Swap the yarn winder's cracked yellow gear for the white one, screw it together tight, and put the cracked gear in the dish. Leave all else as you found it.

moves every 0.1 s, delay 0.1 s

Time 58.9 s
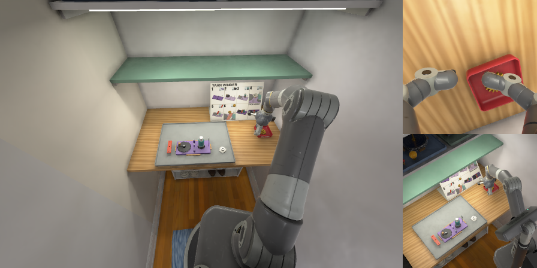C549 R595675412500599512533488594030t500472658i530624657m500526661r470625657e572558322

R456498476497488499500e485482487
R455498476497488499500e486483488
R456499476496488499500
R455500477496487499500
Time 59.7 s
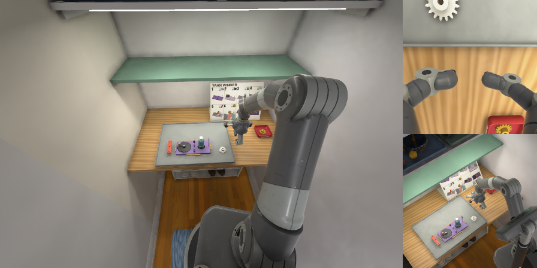C549 R556674391500600505496495600030t500472658i530624657m500526661r470625657e557544311

R461500479497489500500
R468501483498491500500
R477500488498494500500
R486500492498496500500
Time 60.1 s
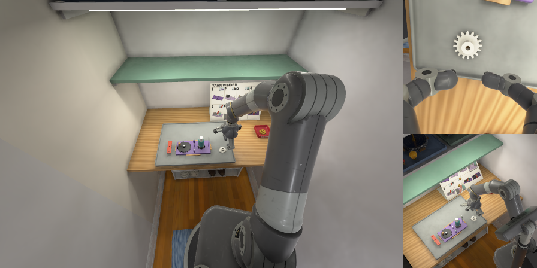C549 R539675381500600501479499598030t500472658i530624657m500526661r470625657e550540308

R494500496
hold
hold
R500501500
R499508501
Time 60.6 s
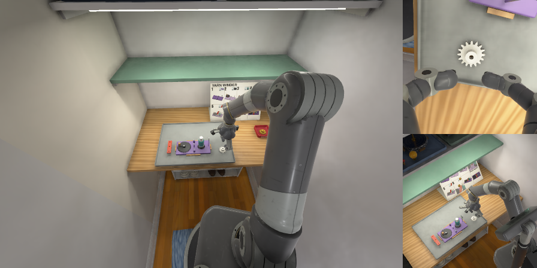C549 R537675380500600500478500598030t500472658i530624657m500526661r470625657e550540307

R498516502
R498523503
R498527503
R499524501
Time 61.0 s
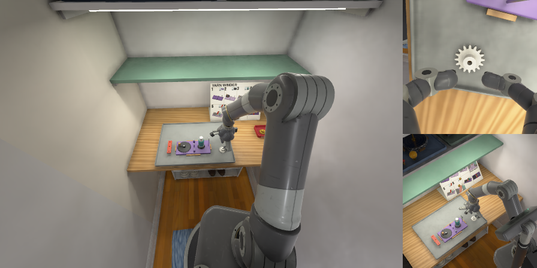C549 R536681381500600500478500598030t500472658i530624657m500526661r470625657e549543311

R500517499t500504500m500495499
R500509499t500505500m500494499
hold
Rt500503500m500495500
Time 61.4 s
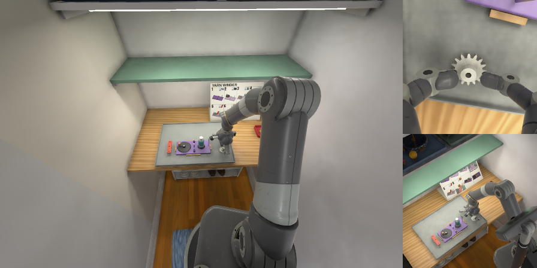C549 R536689381500600500478500598025t500475658i530624657m500522660r470625657e549547316

Rt500503500m500495500
R500500499t500503500m500495500
Rt500504500m500495500
Rt500504500m500495500
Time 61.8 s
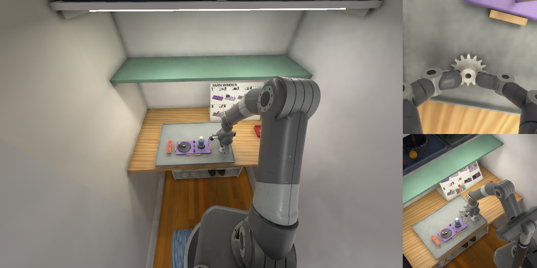C549 R536689381500600500478500598015t500478658i530624657m500517660r470625657e549547316

Rt500500499m500498499
Rt500502498i500497503m500495497r500496503
Rt500504497i500493506m500491495r500493506
R500499500t500506497i500493506m500491495r500493506
